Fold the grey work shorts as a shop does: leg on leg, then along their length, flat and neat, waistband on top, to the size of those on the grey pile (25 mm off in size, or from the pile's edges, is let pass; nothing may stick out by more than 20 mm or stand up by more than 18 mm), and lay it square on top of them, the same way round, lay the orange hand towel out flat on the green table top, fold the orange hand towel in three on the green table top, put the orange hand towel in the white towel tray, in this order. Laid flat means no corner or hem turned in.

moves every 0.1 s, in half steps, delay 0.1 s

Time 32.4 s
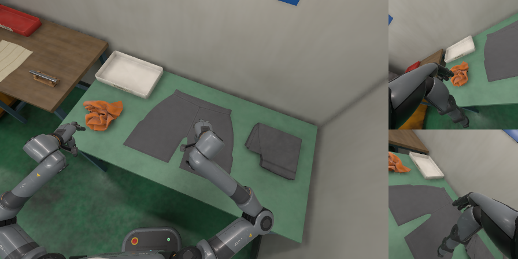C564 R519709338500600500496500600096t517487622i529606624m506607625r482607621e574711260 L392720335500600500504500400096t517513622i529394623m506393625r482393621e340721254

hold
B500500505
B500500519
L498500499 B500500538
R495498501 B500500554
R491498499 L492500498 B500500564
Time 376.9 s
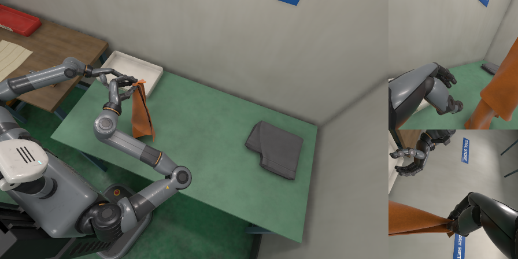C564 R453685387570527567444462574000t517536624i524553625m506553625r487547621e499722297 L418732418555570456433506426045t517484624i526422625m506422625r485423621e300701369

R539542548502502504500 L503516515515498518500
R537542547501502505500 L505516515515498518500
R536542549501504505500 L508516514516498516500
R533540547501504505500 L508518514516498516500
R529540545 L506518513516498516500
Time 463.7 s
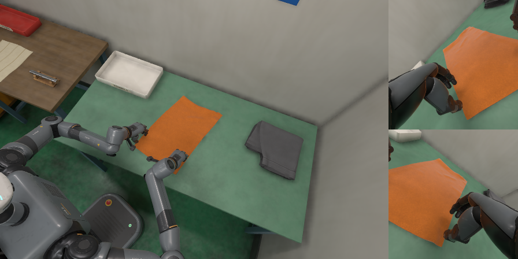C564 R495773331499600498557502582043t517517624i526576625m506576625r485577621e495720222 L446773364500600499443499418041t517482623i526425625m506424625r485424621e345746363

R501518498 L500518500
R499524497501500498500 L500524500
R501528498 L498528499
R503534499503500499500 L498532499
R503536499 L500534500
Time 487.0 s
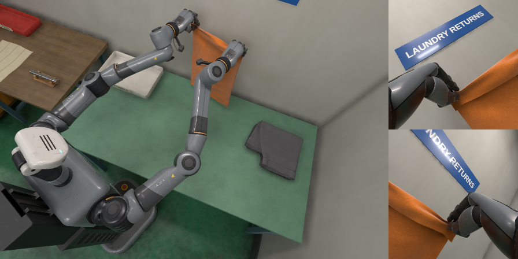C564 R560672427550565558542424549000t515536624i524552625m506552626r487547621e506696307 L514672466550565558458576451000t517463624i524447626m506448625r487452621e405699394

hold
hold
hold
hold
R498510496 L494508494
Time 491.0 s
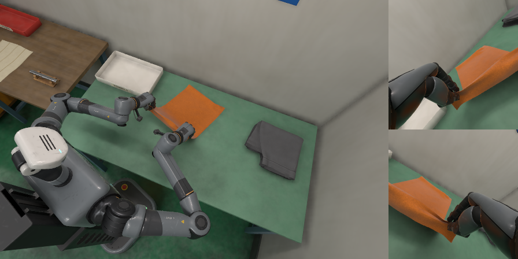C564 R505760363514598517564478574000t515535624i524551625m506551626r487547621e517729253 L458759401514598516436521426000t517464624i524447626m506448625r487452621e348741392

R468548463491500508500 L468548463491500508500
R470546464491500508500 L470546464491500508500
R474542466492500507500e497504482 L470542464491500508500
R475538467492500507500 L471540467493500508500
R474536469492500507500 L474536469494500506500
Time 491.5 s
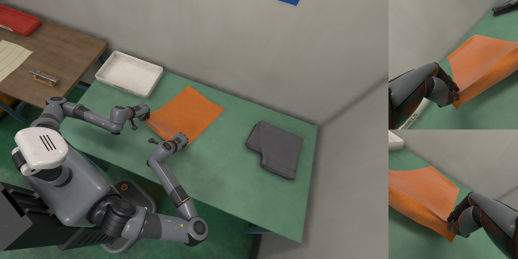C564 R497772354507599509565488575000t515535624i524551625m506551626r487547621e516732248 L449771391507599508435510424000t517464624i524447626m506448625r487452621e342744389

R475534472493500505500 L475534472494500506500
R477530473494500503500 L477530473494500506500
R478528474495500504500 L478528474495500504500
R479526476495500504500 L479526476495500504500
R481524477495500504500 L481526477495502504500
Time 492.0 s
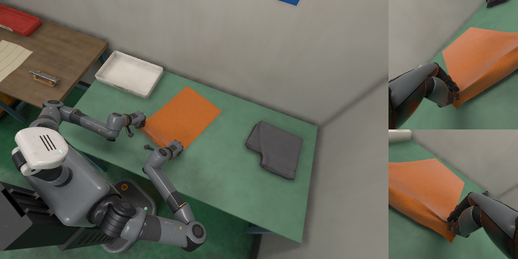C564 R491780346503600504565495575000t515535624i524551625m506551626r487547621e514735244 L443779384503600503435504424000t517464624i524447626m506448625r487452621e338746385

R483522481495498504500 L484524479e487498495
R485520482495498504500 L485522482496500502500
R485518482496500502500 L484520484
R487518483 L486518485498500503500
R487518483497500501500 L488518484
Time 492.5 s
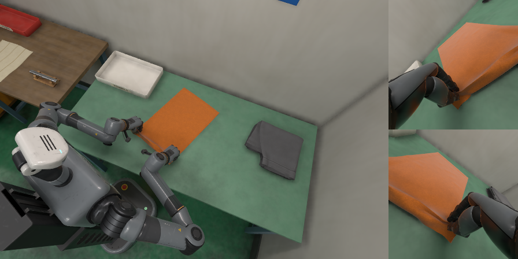C564 R486786341501600501565499576000t515535624i524551625m506551625r487547621e512737241 L438785378500600500435500424000t517464624i524447626m506448625r487452621e334747383

R487516486496500502500 L488518484497500501500
R493512492 L493512492497500501500
R498504496 L497504498
hold
hold
R503496502498500503500 L501496503498500503500
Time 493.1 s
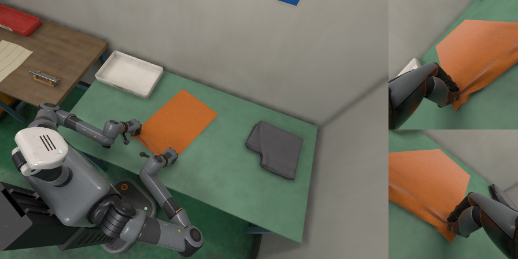C564 R484788339499600499565501576000t515535624i524551625m506551625r487547621e512738240 L437787377500600499435499424000t517464624i524447626m506448625r487452621e333747382

R505490503494500506500 L502490504494500506500
R508484507488500509500e513482517 L507484508489500510500
R509478508484500512500 L507480511486500513500
R511476509483500513500 L507476511483500513500
R509476508485498514500 L507476511483500513500
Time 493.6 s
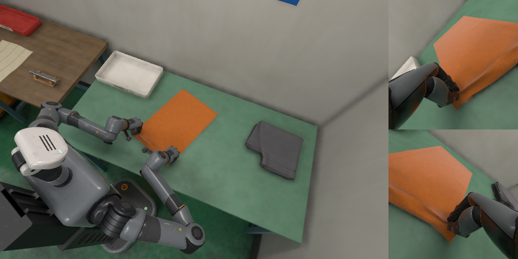C564 R486784341490599489565515575000t515535624i524551625m506551625r487547621e514734245 L438783378490599489436485425000t517464624i524448626m506448625r487452621e338746386

R506480506487498511500 L507480508487500511500
R504486505492500507500 L504486505491500508500
hold
L499498502
hold
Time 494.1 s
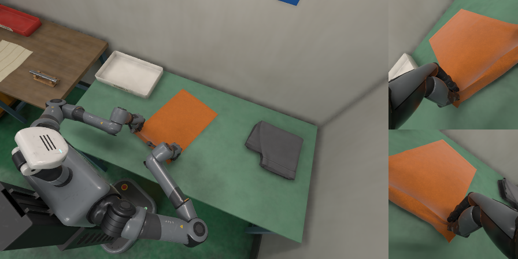C564 R487780342484597482563524574000t515535624i524551625m506551625r487547621e516732248 L439780379484597482437476426000t517464624i524448626m506448624r487452621e342746388

hold
R502494501497500501500 L501494503499500502500
R502486504496498502500 L502486504498500503500
R503484506496498502500 L504484505498500503500
R504488505496500502500 L506488506496500502500
R503494506 L508494507
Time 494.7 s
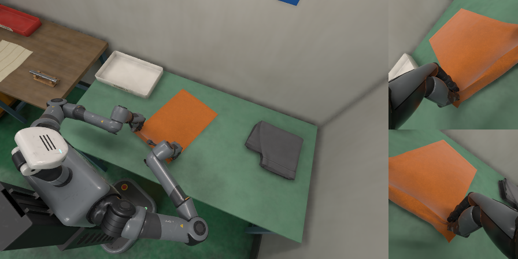C564 R487778342483596480563527573000t515535624i524551625m506551625r487547621e516731250 L440778380482596480437473427000t517464624i524448626m506448624r487452621e345745389

R505502507 L507502508500500500500
R510510511501500498500 L507510511503500499500
R511514513504500498500 L509514512504500498500
R509516512505500496500 L509516512505500496500
R510516511505500496500 L509516512505500496500
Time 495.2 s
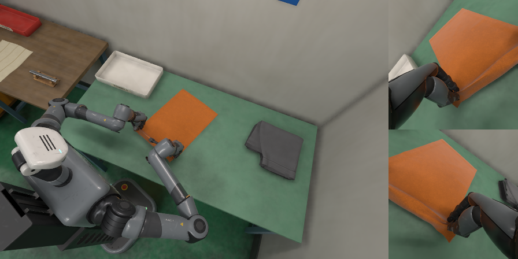C564 R489780345484597481563525573000t515535624i524551625m506551625r487547621e516733251 L442780383483597481437475426000t517464624i524448626m506448624r487452621e346746389

R508516509506500494500 L507516508507500495500
R508514507508500493500 L506514506508502493500
R506514506508500493500 L505514507508502493500
R504514505508500493500 L503512506508500493500
R502512504508500493500 L501512505508500493500
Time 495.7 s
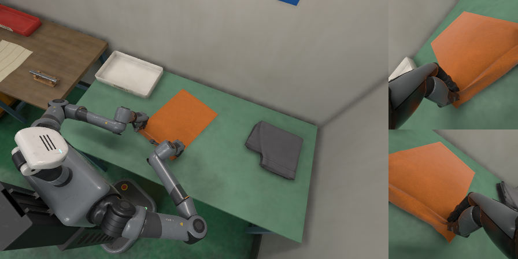C564 R492784348489599487564517575000t515535624i524551625m506551625r487547621e515735250 L444784385488599488435483425000t517464624i524447626m506448624r487452621e344747388

R503510502508500493500 L502510504507500492500
R503510502507500495500 L502510504506500494500
R502510501506500494500 L501508503507500495500
R502508501506500494500 L502508501507500495500
R502508501505500496500 L500506500505500496500
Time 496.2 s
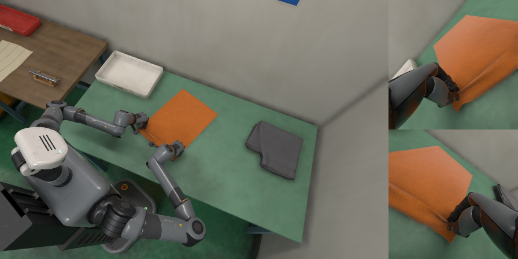C564 R492787349496600494565507576000t515535624i524551625m506551625r487547621e514737248 L445786386495600495435493424000t517464624i524447626m506448624r487452621e342748386

R503508499504500498500 L500508500505500496500
R501508498504500498500 L500508500505500496500
R500508500504500498500 L500506500504500498500
R500508500504500498500 L499506502504500498500
L499506502
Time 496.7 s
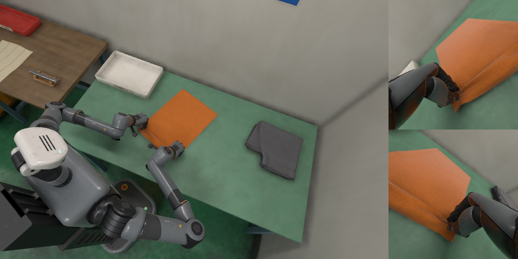C564 R493788349498600498565503576000t515535624i524551625m506551625r487547621e513738247 L445787386498600499435498424000t517464624i524447626m506448625r487452621e340748385

hold
hold
R500504500 L500504500497500501500
R500502500497500501500 L500504500496500502500
R500500500 L500502500
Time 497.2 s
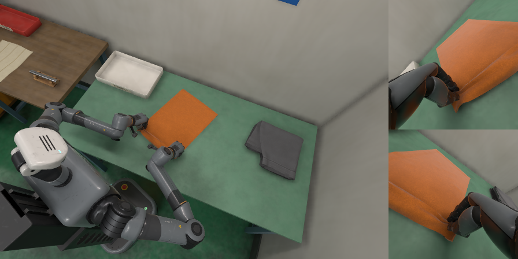C564 R493788349498600498565503576000t515535624i524551625m506551626r487547621e513738247 L445787386498600498435497424000t517464624i524447626m506448625r487452621e340748385

R501500498496500502500 L500502500496500502500
L498500499496500502500
R499500497496500502500 L498500499496500502500
R498498496496500502500 L498500499496500502500
R498498496496500502500 L498500499496500502500e503494506
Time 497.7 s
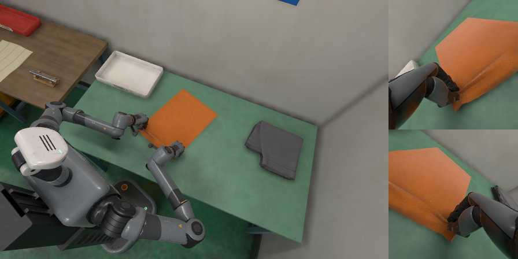C564 R492787348496600495565506576000t515535624i524551625m506551625r487547621e514737248 L445787386496600495435493424000t517464624i524447626m506448625r487452621e341748386

R498500496495500504500e505490503 L498500496495500504500e503494506
R498500496495500504500 L496500495495500504500
R495500493496500502500 L495500493495500504500
R493500489496500502500 L493500492495500504500
R489500487495500504500 L491500488495500504500
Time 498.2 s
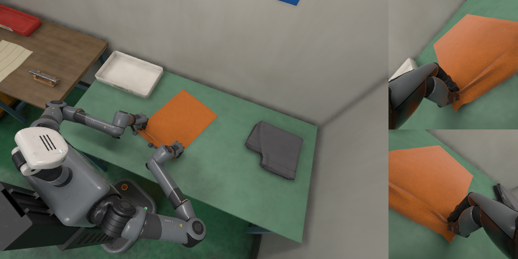C564 R491787347493599492565511575000t515535624i524551625m506551625r487547621e514736248 L444786384493599491435488425000t517464624i524447626m506448625r487452621e342747386

R487502486495500504500 L487502486
R487502486499500502500 L486502485
R487502486501500498500 L487502486
R488504484502500497500 L487504486503500499500
R490506485505500496500 L487506486504500498500
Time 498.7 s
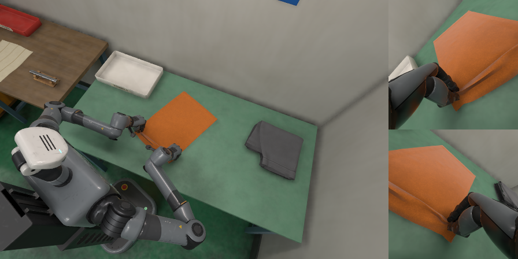C564 R488787343493599491565512575000t515535624i524551625m506551625r487547621e514736246 L440787381492599490436488425000t517464624i524447626m506448625r487452621e339747385

R491506488505500496500 L488506488505500496500
R493506489504500498500 L490506489505500496500
R493508492504500498500 L492506491504500498500
R493508492504500498500 L493506492504502498500
R495508493502500497500 L494506494504502498500
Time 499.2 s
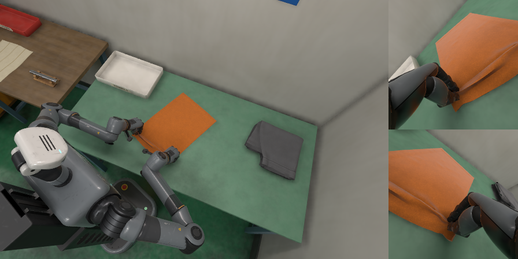C564 R486788340496600495565506576000t515535624i524551625m506551626r487547621e513737242 L438788378496600495435493424000t517464624i524447626m506448624r487452621e336748383

R495508493502500497500 L494508494504500498500
R496508495504500498500 L494508494
R496508495504500498500 L494508494503500499500
R496508495 L495510497503500499500
R496510495501500498500 L497510498501500498500
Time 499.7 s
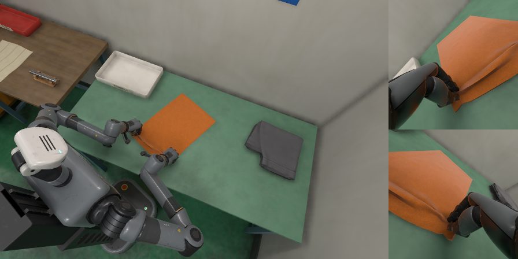C564 R485788339499600498565502576000t515535624i524551625m506551626r487547621e512738241 L437788377498600498435498424000t517464624i524447626m506448624r487452621e334748382

R498510496501500498500 L497510498501500498500
R499510497501500498500 L495510497
R499510497
hold
hold
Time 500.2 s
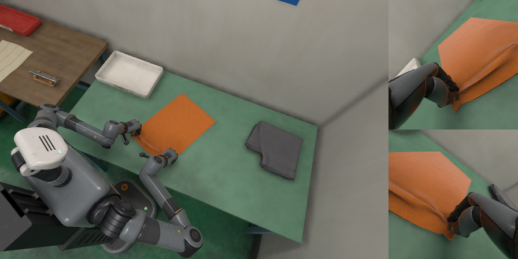C564 R484788339500600500565500576000t515535624i524551625m506551626r487547621e511738240 L437788376500600499435499424000t516464624i524447626m506448624r487452621e333748381

Rm500490494r500501500 L498510499500500500500t504470487i498520491
R499512495505500496500t504518493i499492496m500499497r499508501 L497512498506500497500t502482493i499508497m500499499r499492501
R499512490509498492500t502494500i501514502m500513500r498521502 L496512495511500493500t501506500i501489501m500486501r498481502
R499512490511498490500t502479500i502524501m500530501r497532501 L496512495512500491500t500523500i502474499m500474501r497472501
R500512496511500490500t501473501i503527499m500525500r498521500 L497510498512500491500t500527500i503474498m500478500r498474499
R498510499512500491500t500472500i502520497m500514498r499509498 L499508502512500491500t500524499i502477497m500482499r499485498
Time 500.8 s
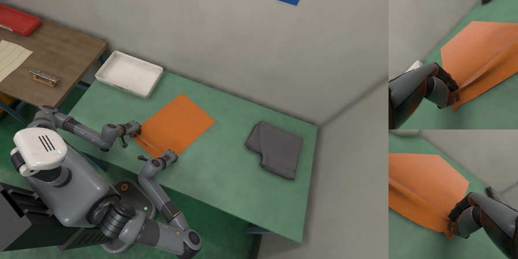C564 R484789338507599508564489576032t517526623i526573626m506577626r485576623e510739237 L436788376507599509435511425035t517478623i526426625m506427625r485425622e330748379

R498510496512500491500t500476499i501509498m500505498r500505498 L498508499512500491500t500519499i501489499m500485499
R499512495512500491500t500478499i500502500 L498510496512500491500t500516499i500498500m500495500
R498512496511500490500t500481500m500501500 L496510495511500490500t500514500i500502501m500501501
R498512496507500492500 Lt500501501m500501501r500503500
R498512496 L498510499503500499500t501491501i500505500m500502500
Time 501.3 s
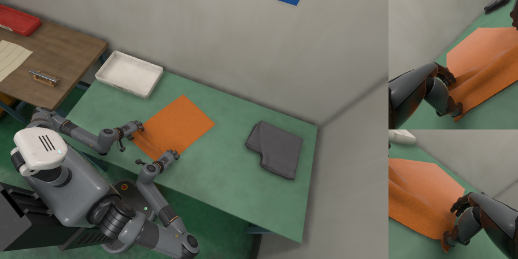C564 R484788338515597518563476574052t518513622i527581625m506581624r484581621e508740234 L436787376515597518437523426052t517487622i527418624m506417625r484419621e327749376

R499510497 L498508499t501483499i499508499m500503499
R501510498 Lt501484498i499508499m500505499r500502500
R501508498 L500504500t500492499m500505500r500504500
R499508497t499490501 Lt500500501r501506500
R498506496t499492500 Lt500503502i500501501m500503501r501506500
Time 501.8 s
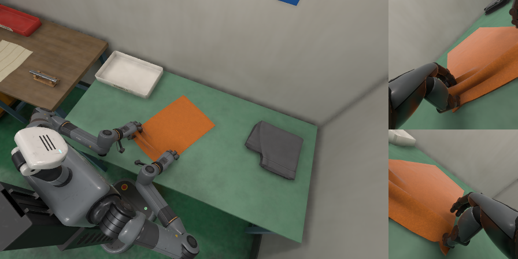C564 R484787338515597518563477574056t518509622i527581625m506581624r484581621e508740233 L436788375515597518437523426029t517470621i526427623m506422624r485424621e326749376

Rt499494500 L500502500t500504501m500502500
R499506497t499496500 Lt500503501m500502500r500504500
Rt499498500 Lt500504501m500502500
Rt499499500
R498504499t499499500 Lr500501500
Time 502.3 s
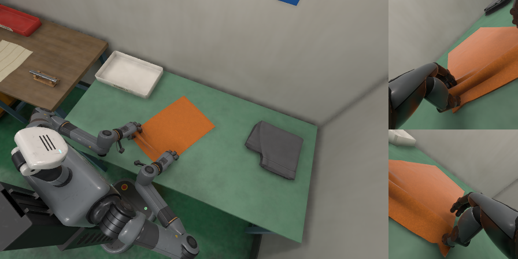C564 R483787337515597518563477574056t518509623i527581625m506581624r484581621e508740233 L436788375515597518437524426028t518472622i526428624m506426624r485431621e326749376

Rt499500500 L499502497t499504501r500501500
hold
R501502498t499500500
Rt499501500 Lr500501500
Rt498501501
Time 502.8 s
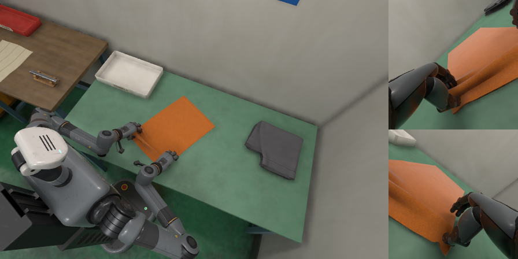C564 R483787336515597518563476574053t517512623i527581625m506581624r484581621e508740233 L436788375515597518437524426029t517473623i526428624m506426624r486433621e326749376

hold
hold
R500504500500500500500t499500500
R501506503495500504500 L500506500495500504500
R502506504491500508500 L501506503491500508500
R504506505488500509500t500499500 L502506504487500511500
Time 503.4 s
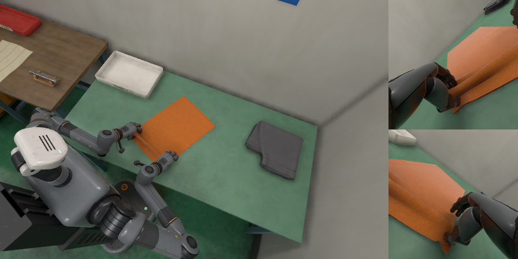C564 R483787336512598514564481575051t516513623i527581625m506581624r484581621e508740234 L435788375512598515436520425029t517473623i526428624m506426624r486433621e327749376

R504504505488500509500 L502506504487500511500
R502504504488500509500 L502506504487500511500
R502504504489500510500 L501506503487500511500
R502504504489500510500t500499500 L501506503489500510500
R502504501488500509500 L502504501489500510500
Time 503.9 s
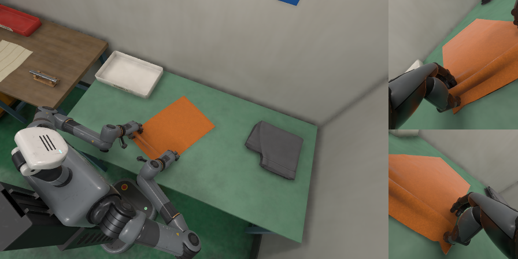C564 R483788337503600503565496576051t516513623i527581625m506581624r484581621e510739237 L436789375503600504435505424029t517473623i526428624m506426624r486433621e330749379

L502504501
Rt501498500 L500504500496500502500
hold
hold
Rt500499501
hold
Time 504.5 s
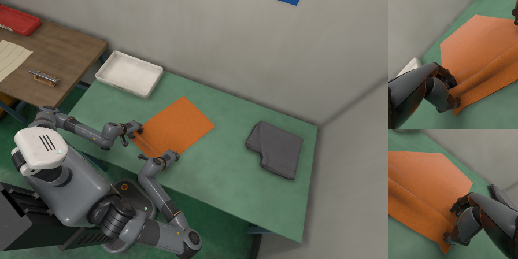C564 R483789337501600500565500576052t517512624i527581625m506581624r484581621e510739238 L436789375500600500435500424031t517475623i526428624m506426624r486433621e332749379

R501502503499498502500
R501504503497496505500 L500504500499500502500
R501506503494494506500 L500504500498500503500
R499506502493494505500
R499504502493494505500t500500499 L500506500
R499504502
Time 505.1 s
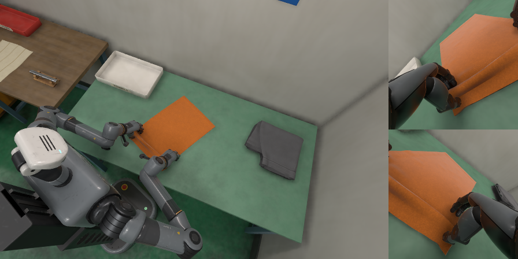C564 R483789337496600495561507579052t517512624i527581625m506581624r484581621e511737239 L436789375499600500435499424031t517475623i526428624m506426624r486433621e332749380

L500504500
hold
hold
Rt500496500i500504500m500505501r500504500 Lt500502500i500499500r500499500
R498504499502500501500t500489500i501511500m500512501r499510500 L500504500498500499500t500509501i501493501m500493501r499491501
Rt500482500i502518499m500520500r499514500 Lt500520501i502483501m500484501r499484501
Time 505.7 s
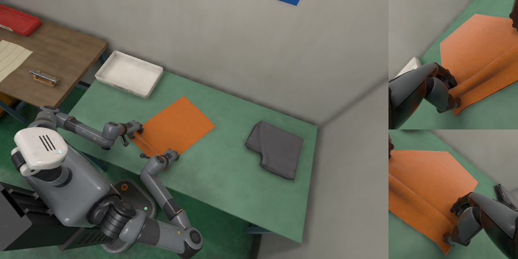C564 R483789337496600495561506579060t517508623i527585625m506584625r484586621e511737239 L436789375500600500435499424035t517478623i526427625m506425624r485430621e332749380

R498506499500502500500t500479498i502523497m500526498r499515500 L498504499497502501500t500524500i502479500m500480500r498479501
R498506499500504500500t500484498i502522495m500528497r499513500 L498506499499504502500t500520499i502482499m500483499
R498504499t500493498i502516495m500522496 L497506501t500514498i501487498m500488499r499488499
R497504498500502500500t500498500i500504499m500513497r499506500 L498504499500502500500t500509499i501492499m500491500
R497502498500504500500i499495502m500504499r500504500 L498504499497502501500m500494500
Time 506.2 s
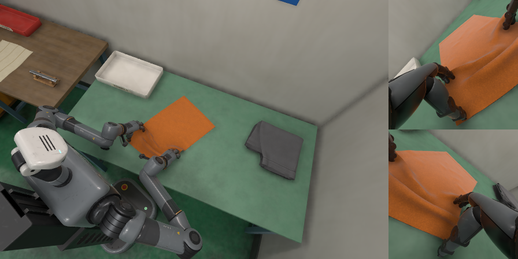C564 R482790337497600496563505578096t517487622i530613620m506621621r482605621e511738238 L435789375500600500434500425088t516506623i528401624m506402624r483406622e331749379

R497502498500504500500i499493503m500499501 L497504498497504501500t501500500
R497502498500504500500m500495502 L497504498t500495501i500502501m500500501r500502500
R495504497i500497502m500493503 L497504498499504502500t500489502i499508502m500504501r500504500
R495506497500502500500m500491503 Lt500484502i499512502m500507501
R496506495500504500500m500490503 L497504498499502502500t501483501i499512501m500508500
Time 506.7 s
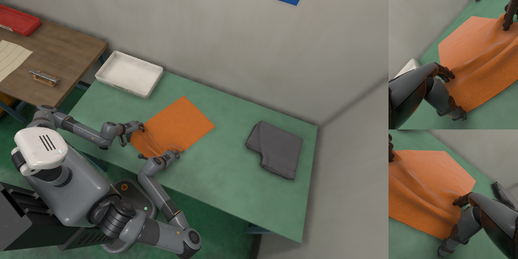C564 R481790336497600498565503576096t517487622i529607623m506615623r482607621e510740238 L434789374500600499432499427071t517494625i528408626m506404624r483409621e329748380

R496504495i500498501m500490503 L495506497499502502500
R495506497499504502500i500498501m500490502 L495506497499504502500t500495499m500504500r500503500
R497506498500504500500m500491502 Lt500500499i500504499m500504500r501506500
R496506495m500491501 L497504498497502501500t499502499m500504500r501507500
R496506495499504502500m500492502 L495504497497504501500i500504499m500505500r501507500
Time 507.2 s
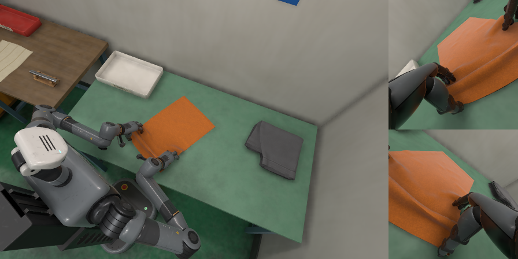C564 R480790335498600499567502574096t517487622i529605624m506607624r482607621e509741238 L433789374500600499430500429058t517487624i527414625m506411624r484415621e328747379

R496506495499504502500 L495504497m500505501r501506500
R495506497498504499500 L497504498499502502500t500501500i500503500
R495508497498504499500i500501500 L498504496499504502500m500503500r500503500
R495506497499504502500 L498506496
R496506495499504502500m500497501 L495506497m500502500r500502500
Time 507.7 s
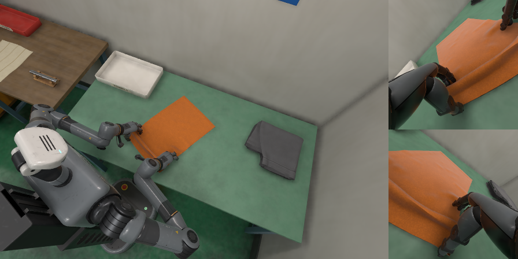C564 R479790335500600500570500571096t517487622i529605624m506606625r482607621e508743239 L433789373500600499428500431056t517488624i527417625m506415624r485421621e327745379

R496506495m500497500 L495504497499502502500
R495506497499502502500 L495504497499504502500
R495506497499504502500
R497504498m500498501 L497506498497504501500
R497504498497504501500 L495506497t500501500
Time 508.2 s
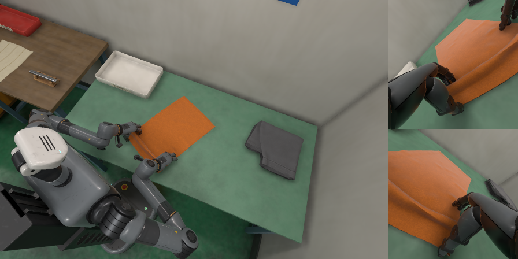C564 R478790334500600501572499570096t517487622i529605624m506606625r482607621e507744239 L432789373500600499426500433056t517488624i527417625m506416624r485422621e324750373

R495504497 L496504495499502502500
R495506497499504502500 L496504495499502502500
Rm500498500 L497506498499504502500
hold
hold
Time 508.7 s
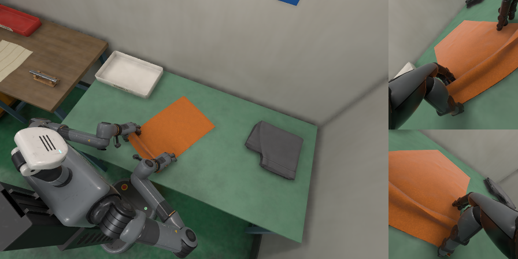C564 R477790334500600501573499568096t517487622i529605624m506607624r482607621e507745239 L431789372500600499425500434056t517489624i527417625m506416624r485422621e323755366

hold
Ri500502499 Le506526466
Le510548434
Ri500503499 Le516552421
R498502499t500509502i500499500m500495501r500497500 L498504499t500498500i500503500m500502500e516538440
R500498500t500514502i499492501m500490501r501492500e489514496 L501498498t501489499i499507500m500504500e524538435
